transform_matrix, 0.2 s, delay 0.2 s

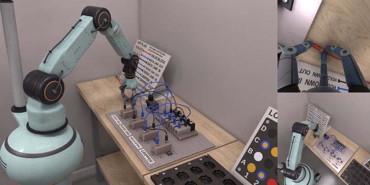R 513 169 14, 1 5 -100, 12 99 5, 32, tips 0 -42 148, 13 8 146, -13 8 146. Camera -279 -1015 755, 53 73 -44, 81 -59 -2
matrix: -0.993 0.120 0.009 0.513 0.121 0.991 0.053 0.169 -0.002 0.054 -0.999 0.014; gripper: 0.032; thumb: 0.000 -0.042 0.148; index: 0.013 0.008 0.146; middle: -0.013 0.008 0.146

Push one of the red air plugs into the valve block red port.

matrix: -0.993 0.120 0.009 0.513 0.121 0.991 0.054 0.169 -0.002 0.055 -0.998 0.014; gripper: 0.033; thumb: 0.000 -0.044 0.144
